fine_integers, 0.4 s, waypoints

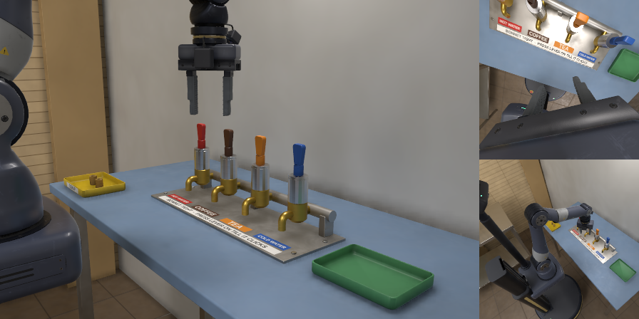R 456 4 259, -1 -1 -100, 62 -79 0, 56. Base. Camera -41 -728 360, 60 77 -22, 79 -61 0
45648,434,25913,29671,10249,-182,5553,0,0,0

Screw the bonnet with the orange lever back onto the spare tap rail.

done
